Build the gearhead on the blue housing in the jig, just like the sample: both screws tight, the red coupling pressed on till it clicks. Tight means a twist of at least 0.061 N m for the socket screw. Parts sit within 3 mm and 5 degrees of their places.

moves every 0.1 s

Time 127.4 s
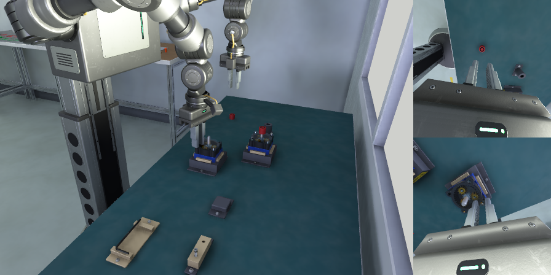C528 R498614445500600499438499421015e472501408 L533599535500600500584500446020e549505588

hold
hold
R500500500500504500485
R500500500500511500500
R500500500500531500500
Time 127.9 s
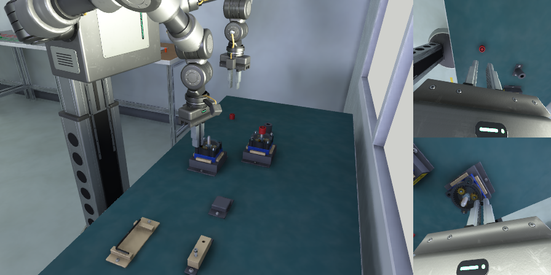C528 R498614445500600499432499427007e472502408 L533599535500600500584500446020e549505588

R500500500500550500500
R500500500500562500500e498509493
R500500500500565500500e498509493
R500500500500566500500e498510492
R500500500500565500500e498511491
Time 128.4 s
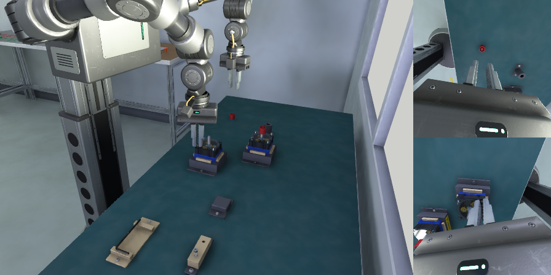C528 R498614445499600500402499521007e471506405 L533599535500600500584500446020e549505588

R501500500500565500500e498511492
R501500500500565499500e498511493
R501500500500565499500e498511493
R501500500500565499500e498511493
R501500500500565500500e498511494
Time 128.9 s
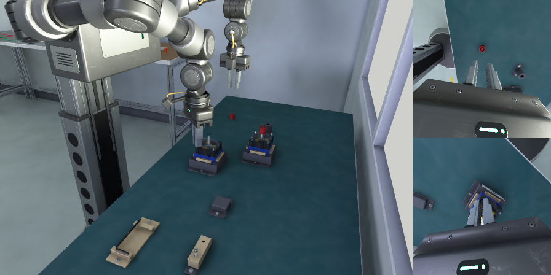C528 R498614445500600501472499596007e470512401 L533599535500600500584500446020e549505588

R501500499500565500500e498511495
R501500499500566500500e498511495
R501500499500566499500e498510495
R501500499499565500500
R501500499499565500500
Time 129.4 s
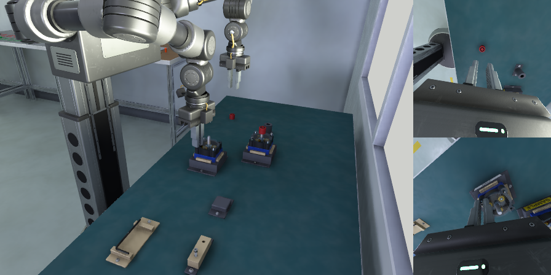C528 R499614445500600501572499569007e469517399 L533599535500600500584500446020e549505588

R501500499500565500500
R501500499500565499500e499509498
R501500499500565499500e500498501
R501500499500566500500e501496502
R501500499500565500500e500502501
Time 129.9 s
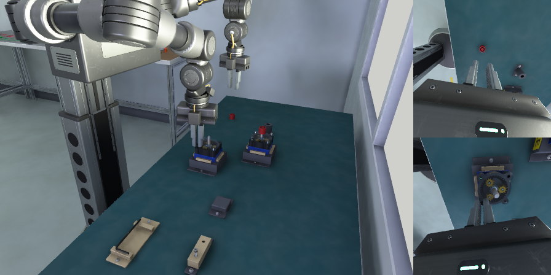C528 R498614444501600500595499468007e469519398 L533599535500600500584500446020e549505588

R500500499500565500500e500498501
R500500499500565500500e501498503
R500500499500565500500e500501500
R500499499500566500500e499507498
R500499499500561500500
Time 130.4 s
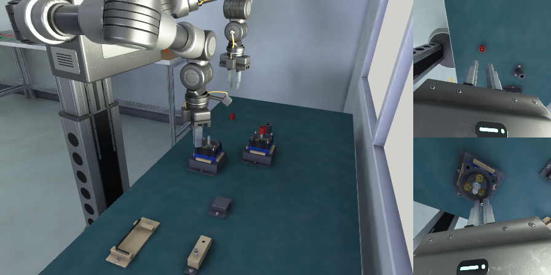C528 R498614444500600499516499401007e469520398 L533599535500600500584500446020e549505588

R500499499500542500500
hold
hold
hold
R500500500500500500515
R500500500500500500508
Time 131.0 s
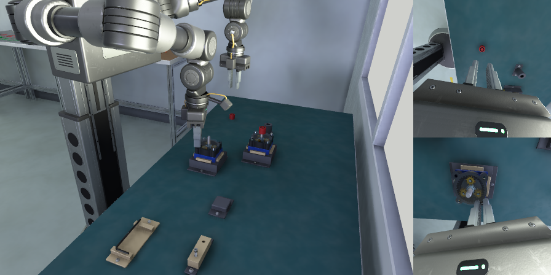C528 R498614444500600499490499401007e468522397 L533599535500600500584500446020e549505588

hold
hold
R500499500
hold
R500500500500496500500
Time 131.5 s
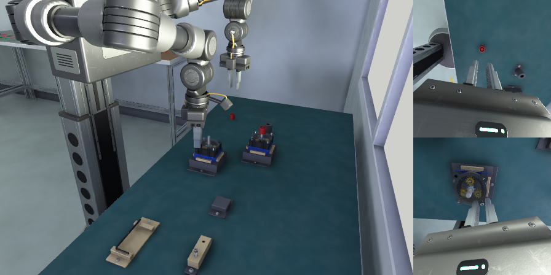C528 R498614444500600499490499401015e469522397 L533599535500600500584500446020e549505588

R500500500500476500500
R500500500500454500500
R500500500500440500500e502488504
R499500500500437500500
R499500500500436500500
